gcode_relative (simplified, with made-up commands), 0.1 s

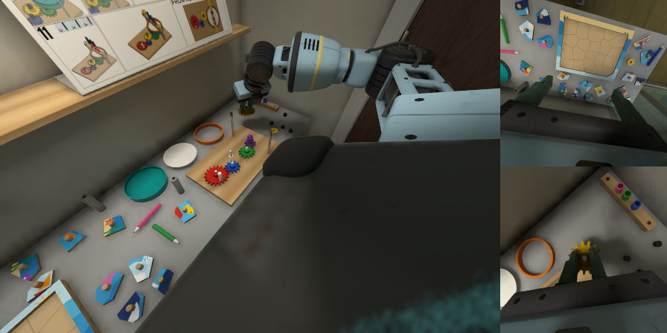R 531 -534 861, 42 -22 -88, -46 -89 0, 21. L 490 249 1004, 0 0 -100, 0 100 0, 110. Base. Head -55 52. Camera 177 -61 1243, 36 -51 -78, -82 -58 0

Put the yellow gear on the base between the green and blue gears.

T1 G91 G1 X-12.7 Y17.8 Z1.5 A0.1 B0.0 C0.4 S0.0
